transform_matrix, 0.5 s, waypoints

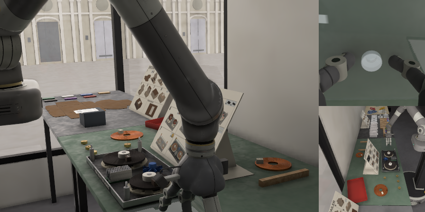R 448 -363 882, 0 5 -100, -7 100 5, 51, tips 0 -38 176, 30 117 163, 0 36 178, -30 115 165. Base. Camera 143 -1006 1292, 33 93 -19, 94 -34 -4
matrix: -0.997 -0.074 -0.003 0.448 -0.074 0.996 0.051 -0.363 -0.001 0.051 -0.999 0.882; gripper: 0.051; thumb: 0.000 -0.038 0.176; index: 0.030 0.117 0.163; middle: 0.000 0.036 0.178; ring: -0.030 0.115 0.165
base: 0.000 0.000 0.000

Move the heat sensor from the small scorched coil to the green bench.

matrix: -0.999 0.037 0.004 0.447 0.037 0.998 0.050 -0.342 -0.002 0.050 -0.999 0.927; gripper: 0.052; thumb: 0.000 -0.039 0.176; index: 0.030 0.126 0.156; middle: 0.000 0.037 0.177; ring: -0.030 0.124 0.158
